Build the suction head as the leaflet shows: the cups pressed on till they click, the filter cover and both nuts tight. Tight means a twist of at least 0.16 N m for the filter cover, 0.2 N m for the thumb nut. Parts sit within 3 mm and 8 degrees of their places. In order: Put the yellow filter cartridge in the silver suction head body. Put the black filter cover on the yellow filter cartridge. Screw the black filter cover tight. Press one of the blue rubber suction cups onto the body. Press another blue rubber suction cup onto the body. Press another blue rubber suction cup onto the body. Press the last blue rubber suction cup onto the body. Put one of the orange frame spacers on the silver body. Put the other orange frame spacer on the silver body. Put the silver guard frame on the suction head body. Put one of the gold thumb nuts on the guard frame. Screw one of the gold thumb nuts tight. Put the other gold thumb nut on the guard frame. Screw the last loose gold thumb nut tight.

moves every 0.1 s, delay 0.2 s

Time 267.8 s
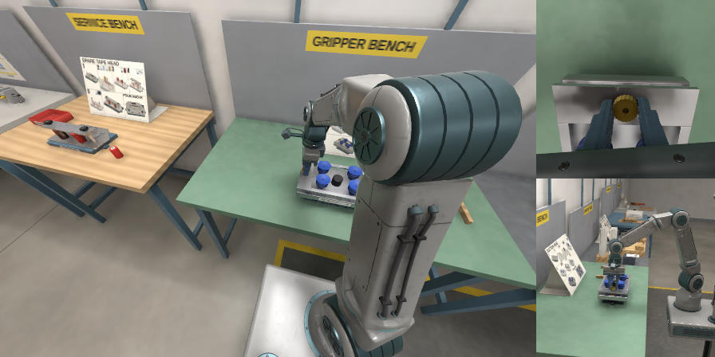C549 R535622366499600499514501599025e536525287 E514549

R500501499500540500500
R500501499500540500500
R500501499500540500500
R500501499500540500500
R500501499500540500500
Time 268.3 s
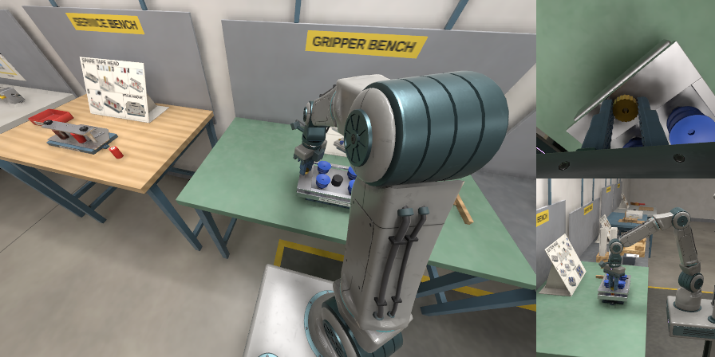C549 R535622366499600500581501558025e534526287 E514549

R500501499500540500500
R500501499500540500500e491502500
R500501499500540500500
R500502499500540500500
R500502499500540501500
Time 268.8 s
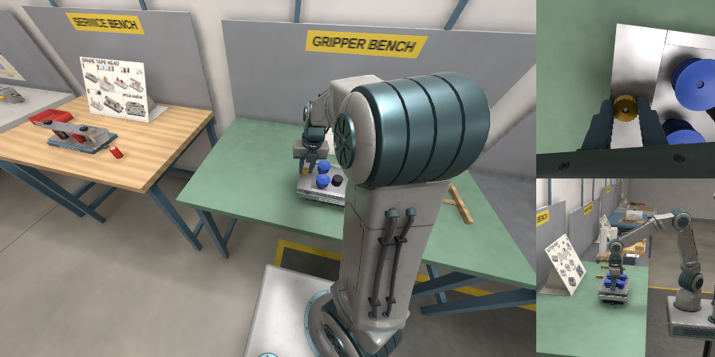C549 R535622366499600501599501488025e531526286 E514549

R500502500500539500500
R500502500500539500500
R500501500500540501500
R500501500500540500500
R500502500500540500500e488503501
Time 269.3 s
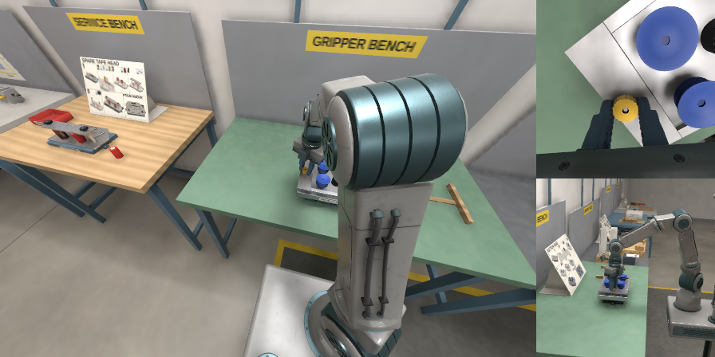C549 R535622366500600501566501425025e527527287 E514549

R500502500500540500500
R500502500500540500500
R500502500500540500500
R500502500500540500500
R500502500500540500500
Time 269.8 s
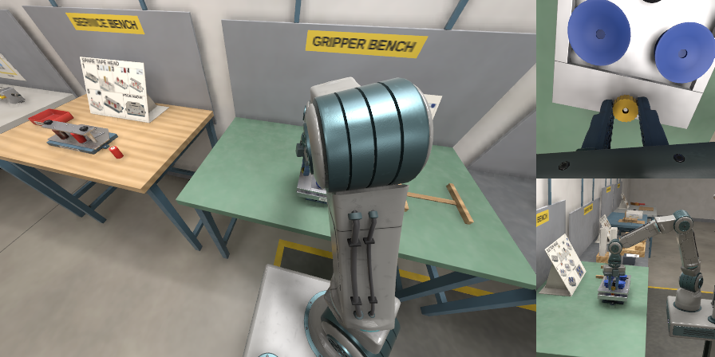C549 R535622366501600501498501400025e522528287 E514549

R500502500500540500500
R500502500500539500500e485505501
R500501500500539500500
R501501500500540500500
R501501500500540500500
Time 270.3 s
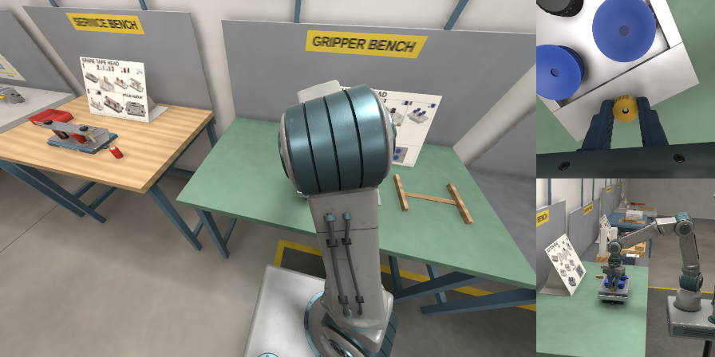C549 R535622366501600501432501427025e516530287 E514549

R501501500500537500500
R501501500500524500500
hold
hold
hold
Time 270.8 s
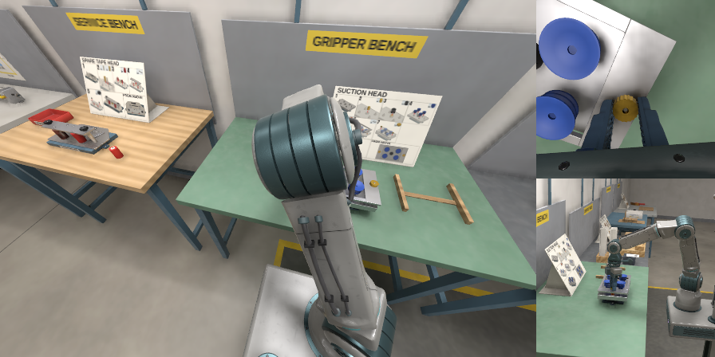C549 R535622366501600500403501476025e510533288 E514549

hold
R500501499500500500515
R500500499500500500511
R500500500500499500500
R500500500500494500500
R500500500500486500500
